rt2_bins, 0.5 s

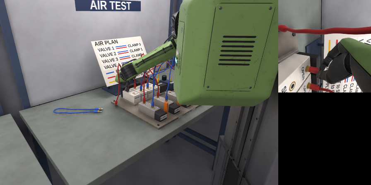R 315 -610 970, -36 -72 -60, 90 -44 -1, 0, tips 21 40 124, 21 58 125, 6 32 89, -10 39 105. Base. Camera 198 434 1361, 4 -92 -39, -100 -5 0

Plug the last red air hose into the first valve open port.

0 128 128 125 128 128 128 254 131 128 128 128 123 126 128 128 128 128 128 128 128 128 128
